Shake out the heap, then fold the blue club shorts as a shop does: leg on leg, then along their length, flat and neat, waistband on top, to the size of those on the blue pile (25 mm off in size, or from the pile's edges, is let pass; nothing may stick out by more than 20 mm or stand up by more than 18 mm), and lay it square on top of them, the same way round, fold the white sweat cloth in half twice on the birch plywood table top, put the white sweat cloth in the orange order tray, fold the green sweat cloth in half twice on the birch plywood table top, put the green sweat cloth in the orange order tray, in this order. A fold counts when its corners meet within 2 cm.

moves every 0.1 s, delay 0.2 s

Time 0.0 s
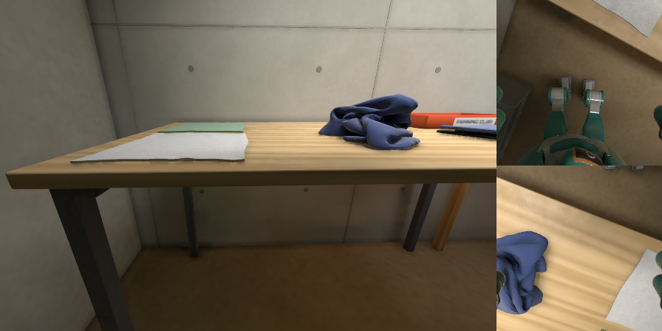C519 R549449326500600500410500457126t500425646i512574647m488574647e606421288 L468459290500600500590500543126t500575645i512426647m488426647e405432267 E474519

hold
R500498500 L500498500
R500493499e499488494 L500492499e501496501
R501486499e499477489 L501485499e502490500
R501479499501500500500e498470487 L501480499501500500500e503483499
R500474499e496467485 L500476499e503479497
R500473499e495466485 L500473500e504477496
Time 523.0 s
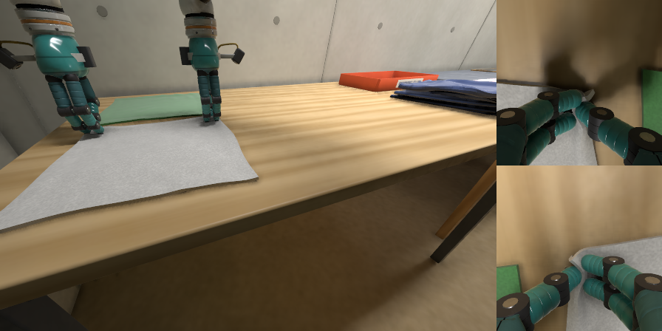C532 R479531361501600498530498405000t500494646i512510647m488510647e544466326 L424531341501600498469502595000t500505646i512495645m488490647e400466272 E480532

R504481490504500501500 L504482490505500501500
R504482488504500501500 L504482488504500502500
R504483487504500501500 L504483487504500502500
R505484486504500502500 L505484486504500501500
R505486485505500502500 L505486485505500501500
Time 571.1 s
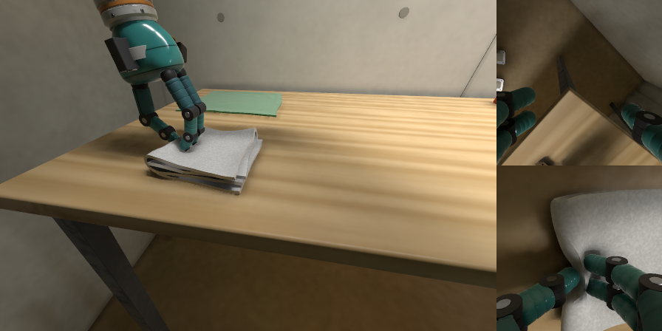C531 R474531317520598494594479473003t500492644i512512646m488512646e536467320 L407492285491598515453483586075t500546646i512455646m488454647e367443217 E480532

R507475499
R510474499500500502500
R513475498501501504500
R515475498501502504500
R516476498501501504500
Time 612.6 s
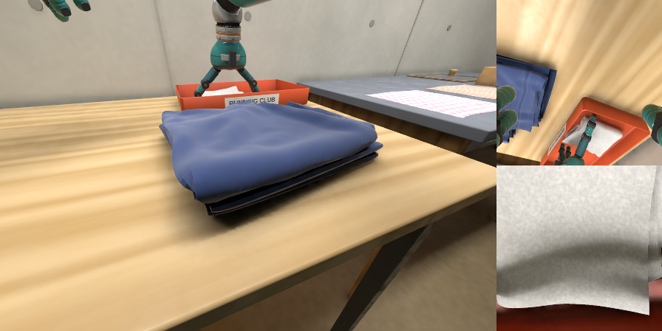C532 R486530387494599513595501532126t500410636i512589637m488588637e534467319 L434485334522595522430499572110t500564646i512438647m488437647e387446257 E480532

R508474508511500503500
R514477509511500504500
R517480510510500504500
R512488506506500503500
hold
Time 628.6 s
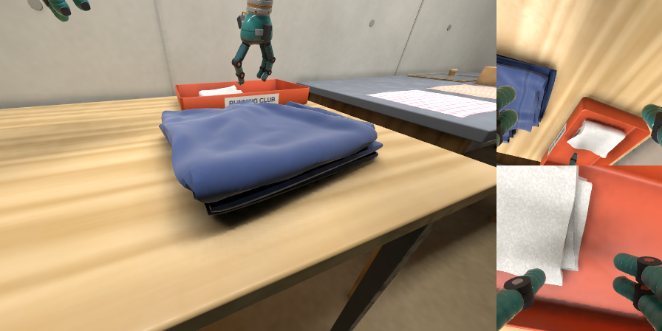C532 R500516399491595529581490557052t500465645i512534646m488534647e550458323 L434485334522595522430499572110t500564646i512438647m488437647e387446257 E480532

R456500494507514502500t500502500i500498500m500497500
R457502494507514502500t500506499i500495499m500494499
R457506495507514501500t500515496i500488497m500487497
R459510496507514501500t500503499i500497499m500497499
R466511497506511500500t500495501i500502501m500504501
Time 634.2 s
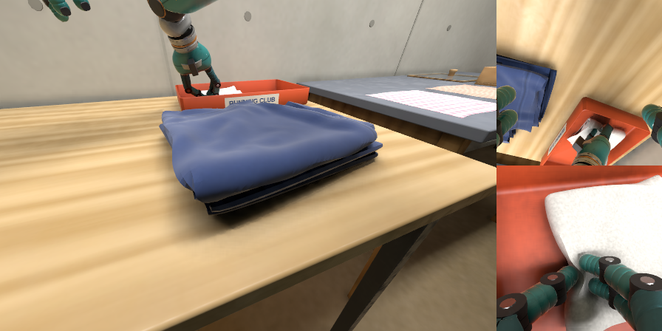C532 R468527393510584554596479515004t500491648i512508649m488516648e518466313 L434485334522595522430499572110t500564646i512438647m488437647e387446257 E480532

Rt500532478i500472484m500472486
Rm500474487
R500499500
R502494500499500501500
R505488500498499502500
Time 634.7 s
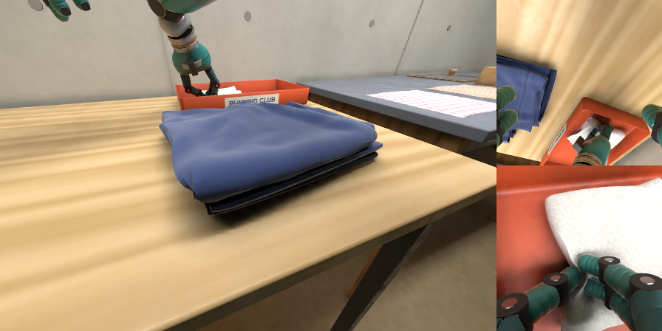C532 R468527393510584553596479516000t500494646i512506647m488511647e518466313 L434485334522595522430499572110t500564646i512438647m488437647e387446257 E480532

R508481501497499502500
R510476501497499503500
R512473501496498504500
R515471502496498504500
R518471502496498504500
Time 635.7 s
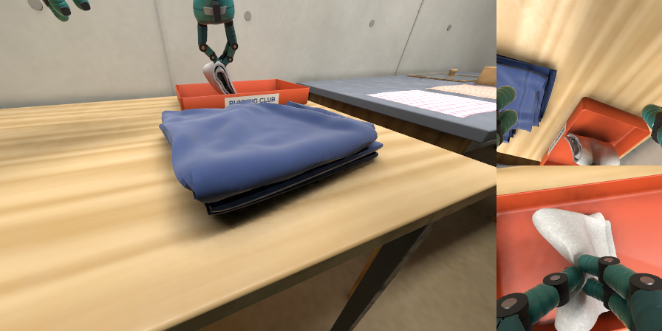C532 R482502394496591542597493524000t500494646i512506647m488510646e541451321 L434485334522595522430499572110t500564646i512438647m488437647e387446257 E480532

R504472492495499502500
R504472490494499501500
R505471488494499500500
R505472487495499500500
R504474487495499501500
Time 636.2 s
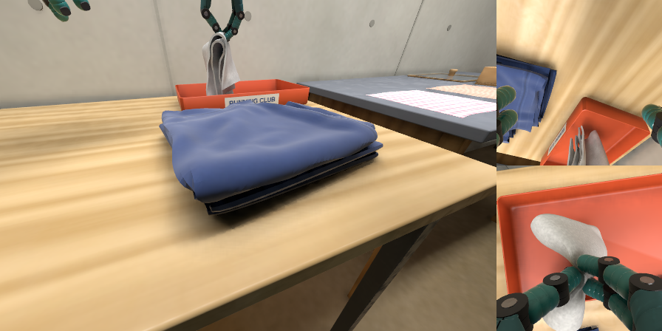C532 R484486389492594533596499527000t500494646i512506647m488510646e544443320 L434485334522595522430499572110t500564646i512438647m488437647e387446257 E480532

R504479488495500501500
R503484491497500500500
R502490494498500500500
R501495497
hold
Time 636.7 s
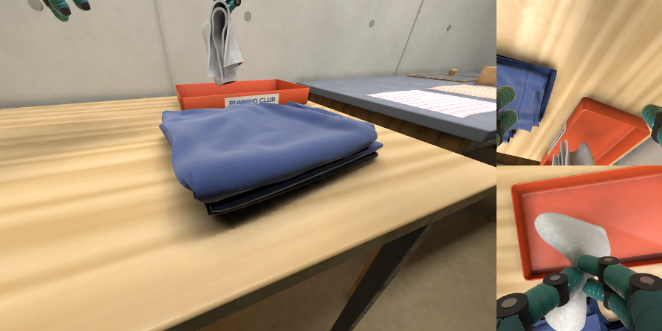C532 R486476383491596526596501528000t500494646i512506647m488510646e546438319 L434485334522595522430499572110t500564646i512438647m488437647e387446257 E480532

hold
hold
hold
hold
hold
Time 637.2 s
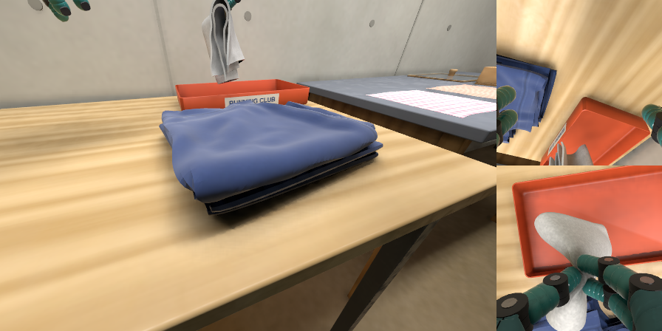C532 R486476383491596526596502528000t500494646i512506647m488510646e546438319 L434485334522595522430499572110t500564646i512438647m488437647e387446257 E480532

hold
hold
hold
hold
hold
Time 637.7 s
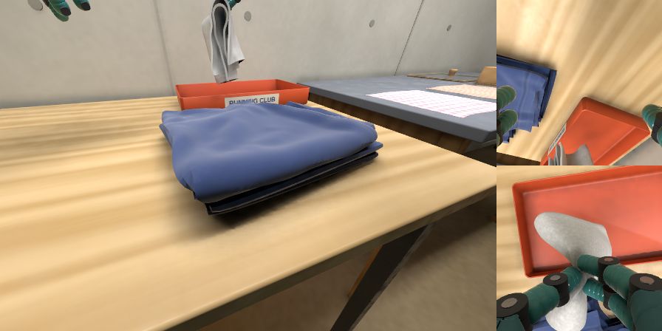C532 R486476383491596526596502528000t500494646i512506647m488510646e546438319 L434485334522595522430499572110t500564646i512438647m488437647e387446257 E480532

hold
hold
hold
hold
hold
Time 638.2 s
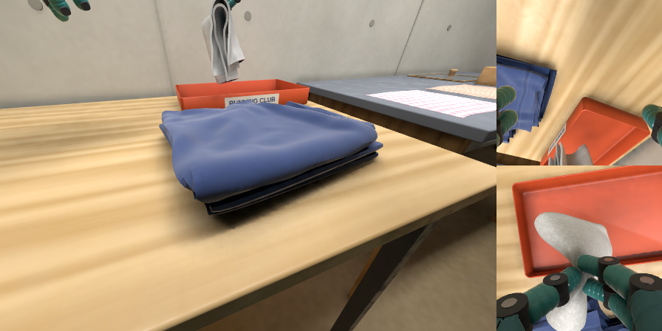C532 R486476383491596526596502528000t500494646i512506647m488510646e546438319 L434485334522595522430499572110t500564646i512438647m488437647e387446257 E480532

hold
hold
hold
hold
hold
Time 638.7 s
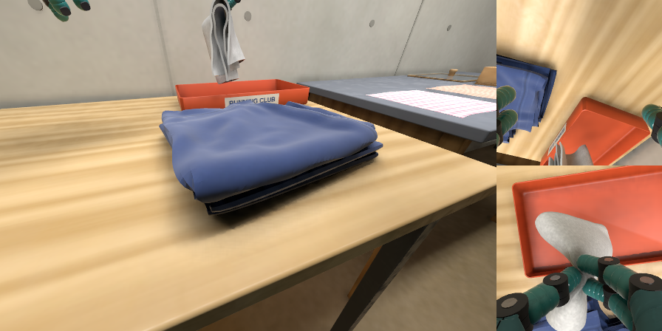C532 R486476383491596526596502528000t500494646i512506647m488510646e546438319 L434485334522595522430499572110t500564646i512438647m488437647e387446257 E480532

hold
R504497492499501500500 L499500501500503500500
R510494483498502500500 L499500501500506501500
R516490475498504500500 L499500501500508502500
R519488468497505500500 L498500502500511502500
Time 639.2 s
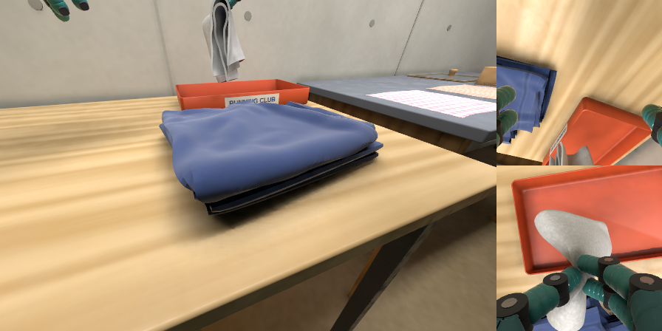C532 R488475379491596525596502526000t500494646i512506647m488510646e550437319 L434485334522595521434499575110t500564646i512438647m488437647e387447257 E480532

R521488463496506500500 L496500503500513502500
R522490461496507500500 L496500503500513502500
R521494459496507500500 L497500503499513502500
R521498458496508500500 L497499504499514503500
R522500457497509499500 L496500504500514503500
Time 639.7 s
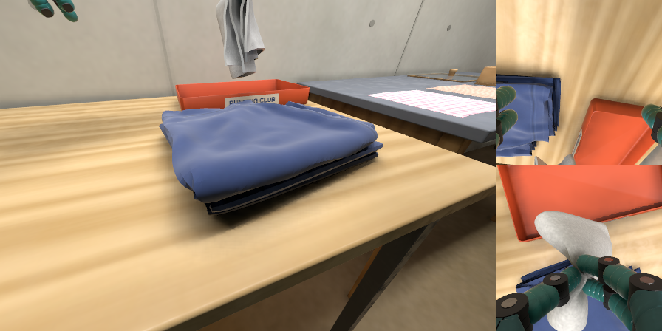C532 R499469359494598521599503515000t500494646i512506647m488510646e568434318 L432485336523596515453497588110t500564646i512438647m488437647e390447260 E480532

R522499456497509499500 L496500503500514502500
R521499457497509499500e525493490 L496500502500514502500
R521500457497509499500e524493489 L497500503500514503500
R520500457497510499500e523494489 L497500503500513503500
R520501457497510499500 L497501503500513503500
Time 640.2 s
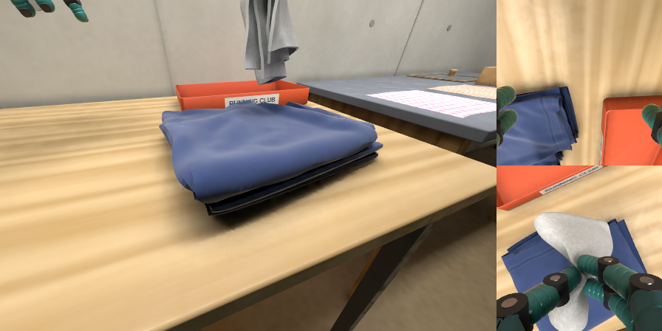C532 R511469336498598519600502499000t500494646i512506647m488510646e583431312 L430485337522597509478496597110t500564646i512438647m488437647e394447264 E480532

R519500456498509500500 L496499504500514502500
R519502456498509500500 L496501503499514502500
R517502460497509499500 L498500503500512502500
R514502465497508499500 L498499503500510502500
R511501473498506499500 L498500502500508502500
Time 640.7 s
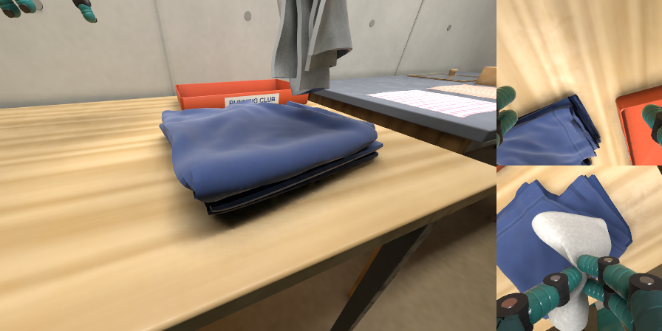C532 R522470311502599515598501480000t500494646i512506647m488510646e593429307 L428485339519598503505496600110t500564646i512438647m488437647e398447267 E480532

R508501482 L498500501500506501500
R504501491499502500500
R501500497
hold
hold
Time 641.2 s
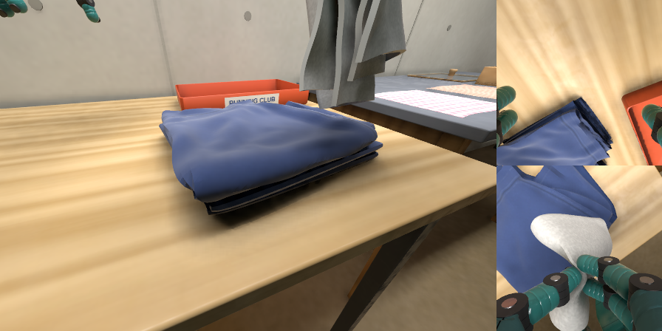C532 R525471304503599514597500475000t500494646i512506647m488510646e596428305 L427485339518598501512496599110t500564646i512438647m488437647e400446268 E480532

hold
B500501503
B498505513
B497511527
B495516542
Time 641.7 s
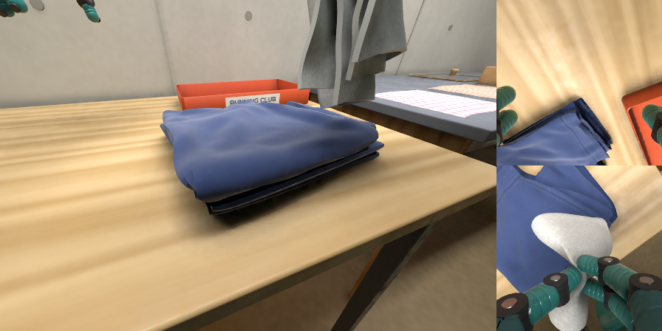C532 R523471304503599514597500477000t500494646i512506647m488510646e594428305 L425485338518598501511497599110t500564646i512438647m488437647e398446266 E480532

B493521554
B491524562
B491526569
Rm500477488 B490527572
B490528573
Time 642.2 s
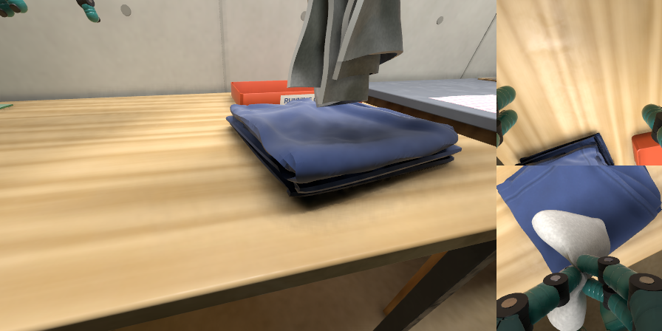C532 R518473305503599514598500481000t500494646i512506647m488509646e589430310 L419487334518598503506496600110t500564646i512438647m488437647e395449262 E480532

B491527570
B491525564
B492521555
B494517545
B496512533
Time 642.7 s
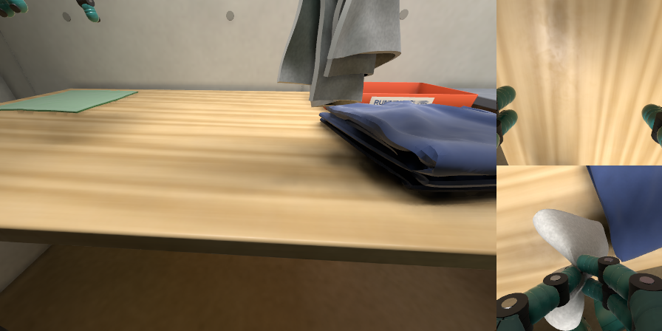C532 R515474305503599514598500481000t500494646i512506647m488509646e588431310 L415488335518598503506496600110t500564646i512437647m488437647e394450265 E480532

B498507518
hold
hold
hold
hold
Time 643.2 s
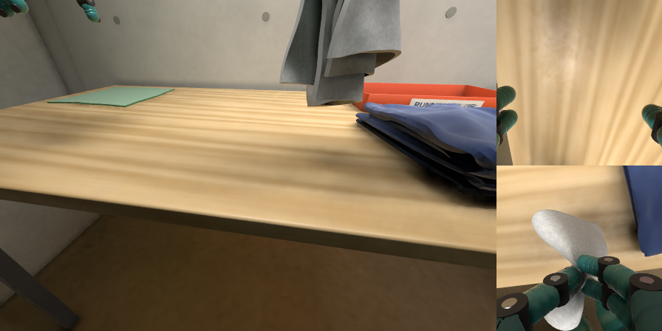C532 R529469304503599514597500475000t500494646i512506647m488508646e600427304 L432484339518598501512496599110t500564646i512437647m488437647e403445268 E480532

hold
hold
hold
hold
hold
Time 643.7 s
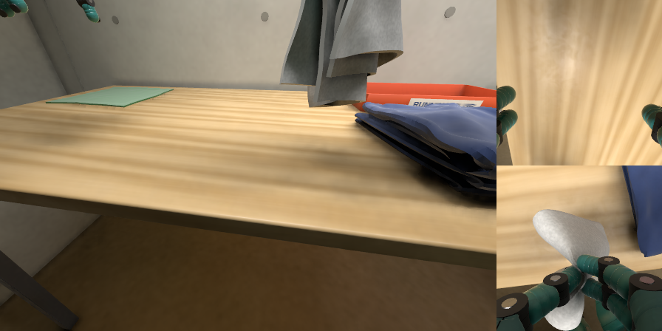C533 R528469304503599514597500475000t500494646i512506647m488508646e599427304 L431484339518598501512496599110t500564646i512437647m488437647e403445268 E480532

hold
hold
hold
hold
hold
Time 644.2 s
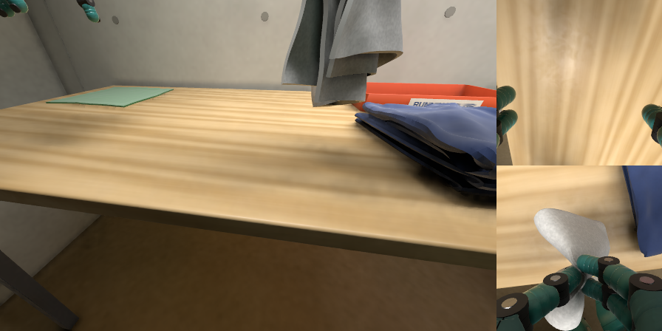C533 R528469304503599514597500475000t500494646i512506647m488508646e599427304 L431484339518598501512496599110t500564646i512437647m488437647e403445268 E480532

hold
hold
hold
hold
hold
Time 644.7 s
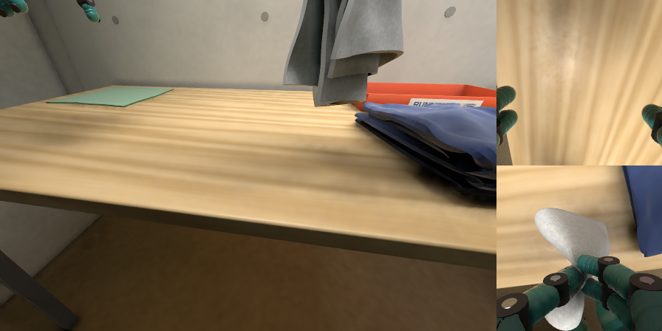C533 R528469304503599514597500475000t500494646i512506647m488508646e599427304 L431484339518598501512496599110t500564646i512437647m488437647e403445268 E480532

hold
hold
hold
hold
hold
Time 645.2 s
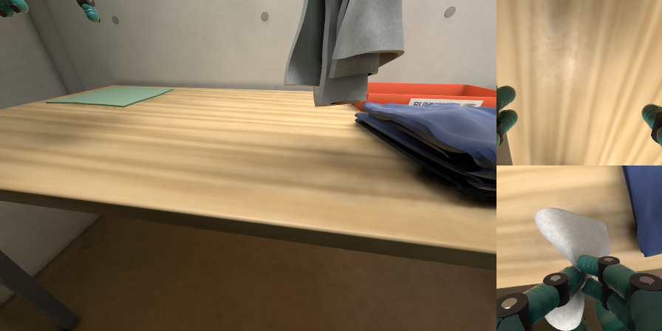C533 R528469304503599514597500475000t500494646i512506647m488508646e599427304 L431484339518598501512496599110t500564646i512437647m488437647e403445268 E480532

hold
hold
hold
hold
hold
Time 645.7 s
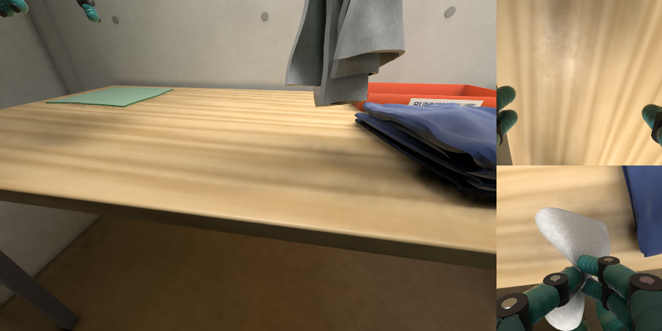C533 R528469304503599514597500475000t500494646i512506647m488508646e599427304 L431484339518598501512496599110t500564646i512437647m488437647e403445268 E480532

R502504501500500499500
R505509502499500498500
R506513503498500497500
R506516503498500496500
R506519504498500495500
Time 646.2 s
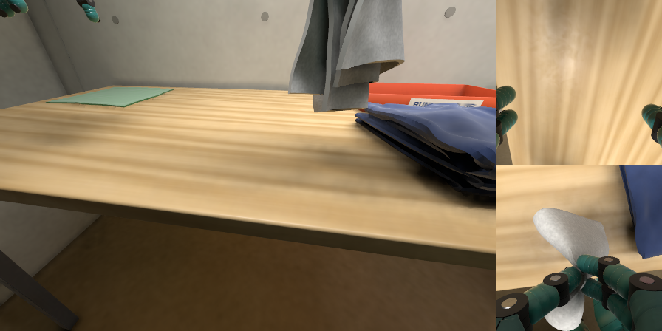C533 R530473304506599512597497475000t500494646i512506647m488508646e600428305 L431484339518598501512496599110t500564646i512437647m488437647e403445268 E480532

R505521504498501494500
R503521503498501495500
R501521501499500496500
R498522501
R495522501500500501500
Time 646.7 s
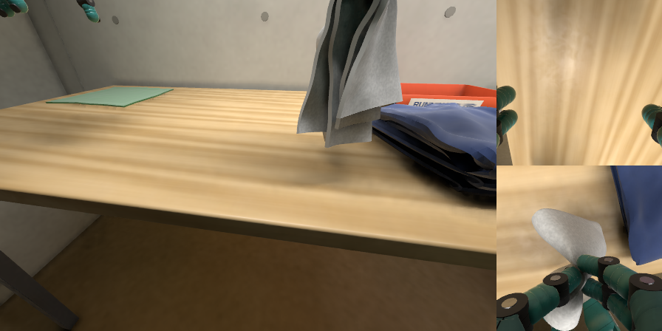C533 R532484306515598509596488474000t500494646i512506647m488509646e598433308 L431484339518598501512496599110t500564646i512437647m488437647e403445268 E480532

R492519501501500504500
R490516502501499506500
R486512503501499507500e501503501
R483509504501499508500
R480508504501499509500
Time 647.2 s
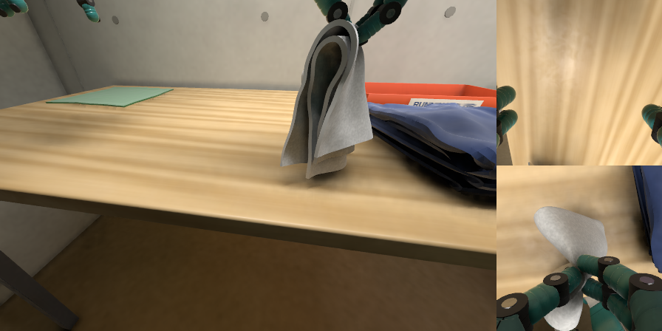C533 R526494307507599510597496475000t500494646i512506647m488509646e597437309 L431484339518598501512496599110t500564646i512437647m488437647e403445268 E480532

R479509504501499508500
R480508504501499507500
R481508505500499506500
R481508505500499505500
R480508504501500505500
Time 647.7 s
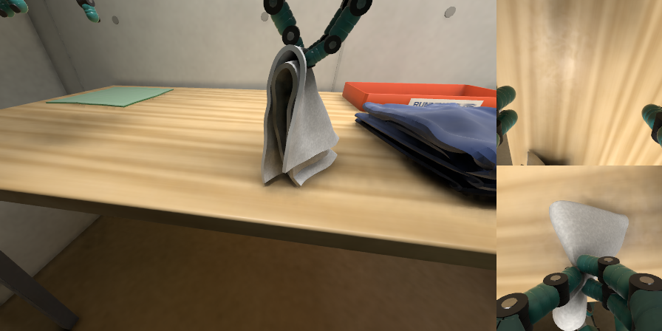C533 R516498310494599511597508476000t500494646i512506647m488508646e594440312 L431484339518598501512496599110t500564646i512437647m488437647e403445268 E480532

R479507504501500504500
R479507504500499503500
R480507504
R480506505499500501500
R480505505e480501506
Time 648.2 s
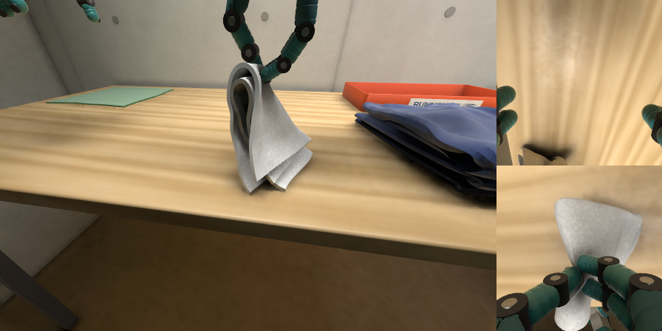C533 R505502312489599512596514477000t500494646i512506647m488508646e585444316 L431484339518598501512496599110t500564646i512437647m488437647e403445268 E480532

R480504504
R481503503
R484503503
R488502503
R491502502
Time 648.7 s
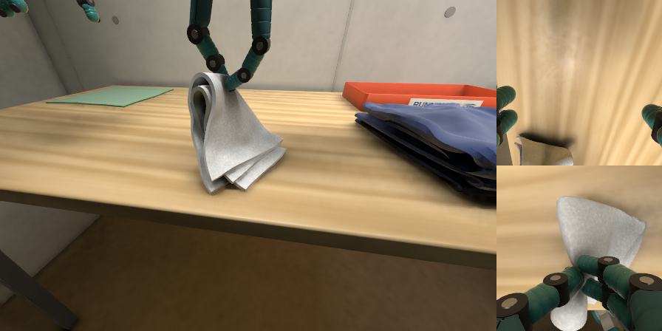C533 R494505314488599511596514477000t500494646i512506647m488508646e575445320 L431484339518598501512496599110t500564646i512437647m488437647e403445268 E480532

hold
hold
hold
hold
hold
R497501502499500500500
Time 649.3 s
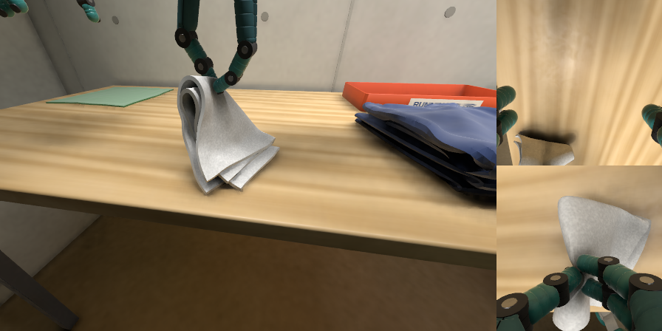C533 R492505315488599511596514477000t500494646i512506647m488508646e573446320 L431484339518598501512496599110t500564646i512437647m488437647e403445268 E480532

R494503503499500499500
R490505504499500499500
R488506505499500498500
R487508506498500498500
R486509506498500498500
R486509506499501498500
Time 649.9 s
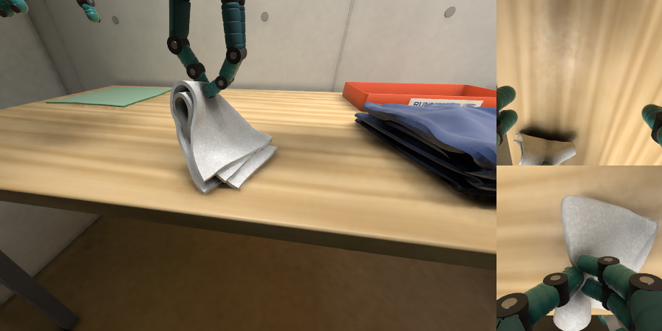C533 R488508317491599509597511476000t500494646i512506647m488509646e567448321 L431484339518598501512496599110t500564646i512437647m488437647e403445268 E480532

R486509506499501498500
R487510506499500497500
R487510506498500496500
R486510506498500495500
R486510505498500495500
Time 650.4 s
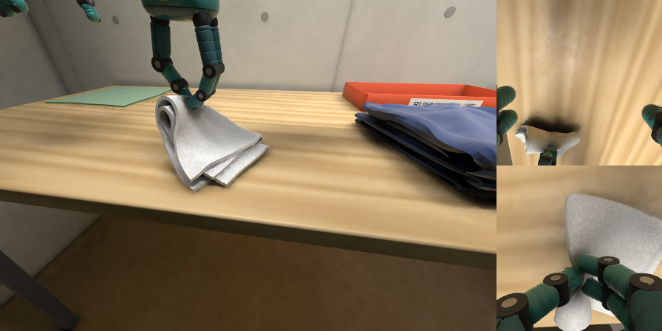C533 R481513320496600506597505475000t500494646i512506647m488509646e556451322 L431484339518598501512496599110t500564646i512437647m488437647e403445268 E480532

R487510505499500495500
R487511505499500495500
R488512505498500494500
R489513505498500493500
R490512504499500494500
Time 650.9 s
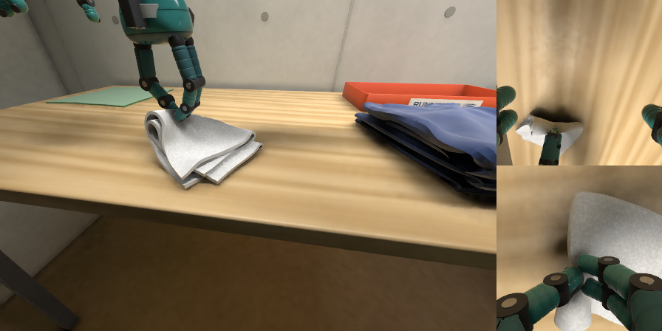C533 R474519323506600502597495475000t500494646i512506647m488509646e543455321 L431484339518598501512496599110t500564646i512437647m488437647e403445268 E480532

R491511503499500495500
R494508502499500496500
R496506501499501497500
R498503501500500498500
hold
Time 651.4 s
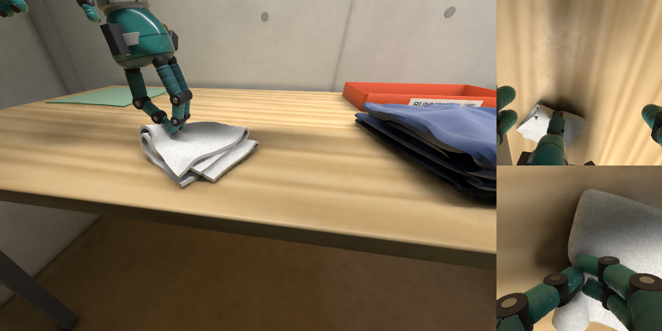C533 R470524325516599499595484475000t500494646i512506647m488509646e533458318 L431484339518598501512496599110t500564646i512437647m488437647e403445268 E480532

R500500500500500500500
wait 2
Rt500529481i500475486m500479489
R500501500t500515490i500488493m500490494
Rt500491498i500509498m500508499
R500502500t500478500i500521499m500518500
Rt500476501i500523500m500520501
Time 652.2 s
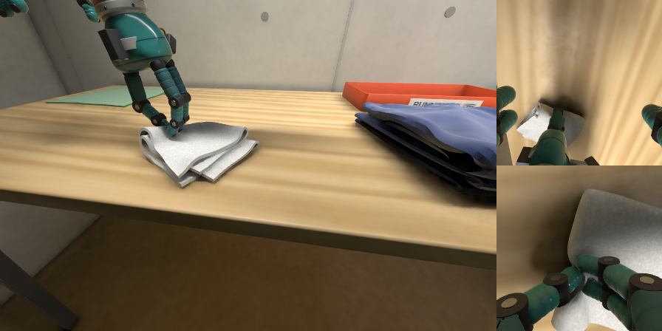C533 R469525325517598498595483475000t500493645i512507647m488510646e533458318 L431484339518598501512496599110t500564646i512437647m488437647e403445268 E480532

R500501500t500482501
Rt500494500i500507500m500506500
Ri500501500m500501500
Rm500499500
Rt500501500
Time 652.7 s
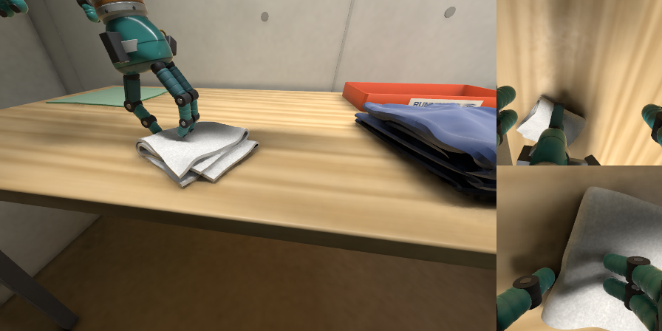C533 R469526325517598498595483475041t500470645i512529646m488528646e533458318 L431484339518598501512496599110t500564646i512437647m488437647e403445268 E480532

R499499500t500495500i500505500m500505500
R498492500502500501500t500487500i500513500m500514500
R496484499504500502500t500479500i500521500m500521500
R496477498506500503500t500476500i500525500m500525500
R498474497507500504500
R502473496508499504500
R508476494507499503500
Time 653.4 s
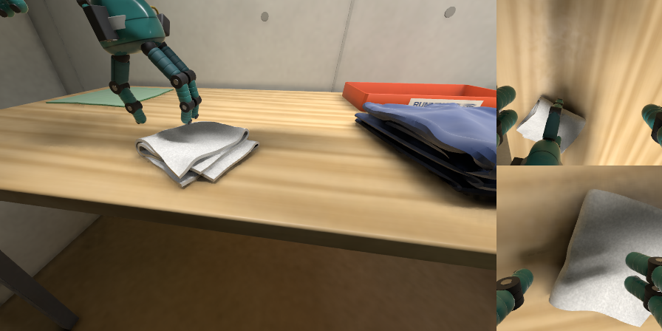C533 R468516324513599507596489474093t500444646i512554647m488555647e534452318 L431484339518598501512496599110t500564646i512437647m488437647e403445268 E480532

R515478492506500502500
R522481490506500502500t500499500
R529483488507499502500
R534485487506499502500e533483502
R531489488504500502500
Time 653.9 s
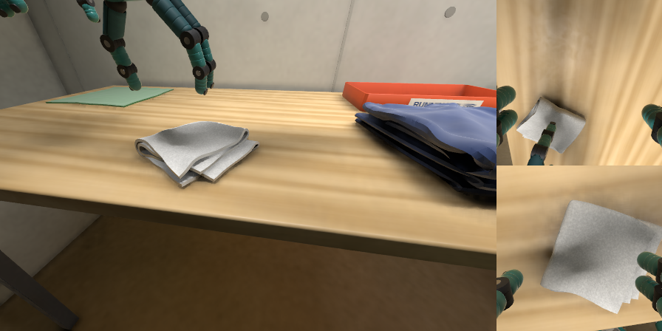C533 R477505320508598520597498474100t500441646i512558646m488558647e546444320 L431484339518598501512496599110t500564646i512437647m488437647e403445268 E480532

R524494490503500501500
R513498494
R504499498
hold
hold
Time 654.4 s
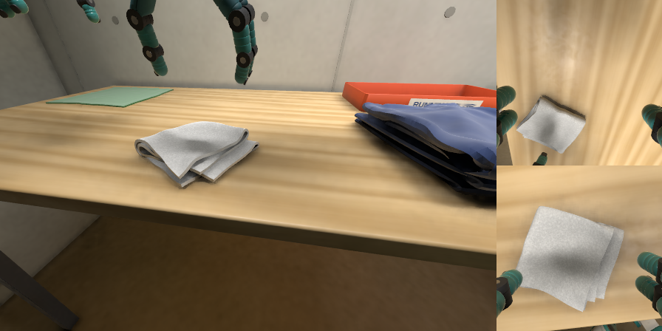C533 R487502315506597525597501475100t500441646i512558646m488558647e556440320 L431484339518598501512496599110t500564646i512437647m488437647e403445268 E480532

R504499499500501501500t500505500i500495500m500496500 L503500499500496500500t500495500i500504500m500503500
R509498498499503501500i500494500m500495500 L507501499499492501500t500487500i500512500m500511500
R513496497498505502500t500505500i500494500m500495500 L510502498499489502500i500512500m500511500
R516495496498507503500i500494500m500495500 L513503498498486502500i500512500m500511500
R519494494498508504500m500495500 L514503497498483502500t500496500i500512500m500511500
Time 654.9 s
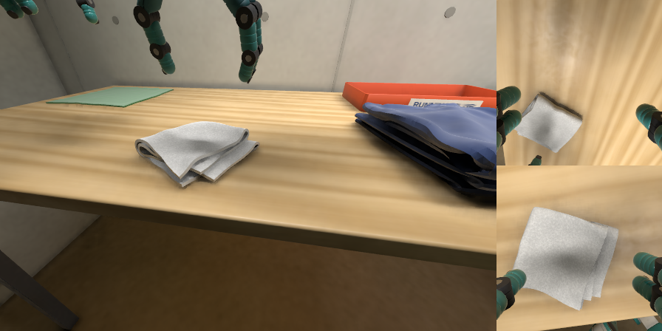C533 R491501315505597524596502470091t500445646i512553646m488554646e560439320 L434484339516599502502497600091t500554646i512447647m488445647e403445268 E480532

R519494494498508504500t500502500m500496500 L516503497498482502500t500496500i500512500m500511500
R520494495497508503500t500503500m500497500 L517503496498481502500t500494500i500512500m500511500
R519494495497508503500t500504500 L517504496498481502500t500492500i500512500m500512500
R519494495497509504500t500502500i500497500m500497500 L516505497498481502500t500491500i500512500m500512500
R518494495497509504500t500507500i500493500m500493500 L516505497498481502500t500492500i500512500m500512500e506497504
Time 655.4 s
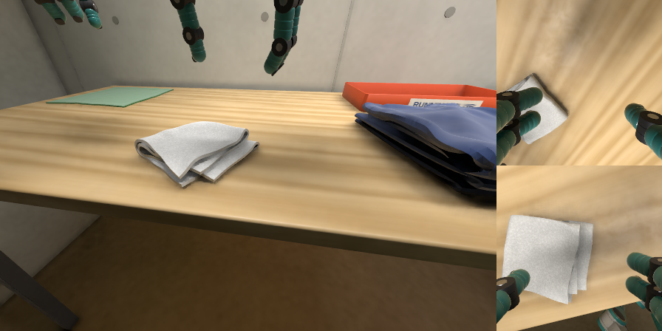C533 R501497312501598519590507456083t500449646i512549646m488548646e573438319 L442486337512599504468500595067t500546646i512464647m488461647e404446269 E480532

R519494495497508503500t500501500i500498500m500498500 L517505497498481502500t500490500i500505500m500512500e506497503
R518494495497508503500i500502500m500502500 L517505497499481502500t500488500i500505500m500506500e505498502
R517494495497508504500 L516506496498481502500t500488500i500504500m500505500
R517495496498508504500 L516506496498482502500t500497499i500503499m500504499
R517496496498508503500 L516506497498482502500t500488496i500511497m500511497
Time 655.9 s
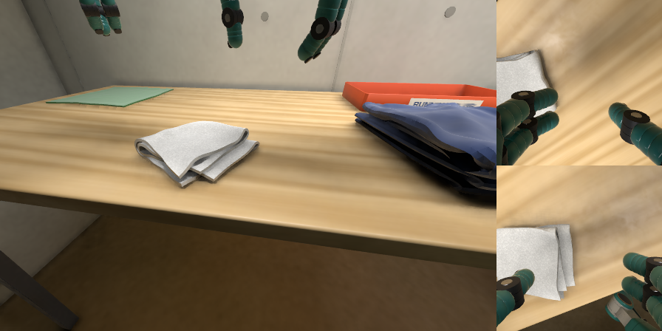C533 R511494309496599514581511442079t500451646i512547646m488547646e586437315 L451489335506600504437501577039t500531646i512475647m488475647e408444271 E480532

R516496496497509503500 L516506497498481502500t500497500i500501500m500502500
R516497495497509504500 L516506496498481502500t500489497i500506498m500507498
R516497496497508504500 L517506496498481502500t500501501i500496501m500495501
R515497496498508504500 L517506497498481502500t500501501i500496501
R515497496498508504500 L516507498499481501500
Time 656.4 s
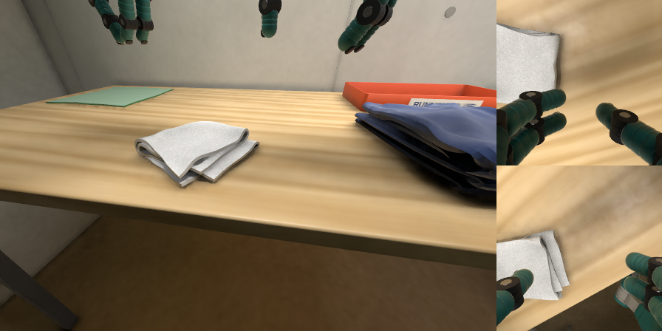C533 R520492306491599511570514430080t500451646i512548646m488548646e599436308 L459492333501600501414500551022t500521643i512481645m488482645e413445274 E480532

R514497496498508504500 L516507497499481501500i500498501e509498503
R514497496499508505500 L516508496499481501500
R514498496499508505500 L516507496500481501500
R515499496499508505500 L517509496500481500500
R514498496499508505500 L517508497500481500500
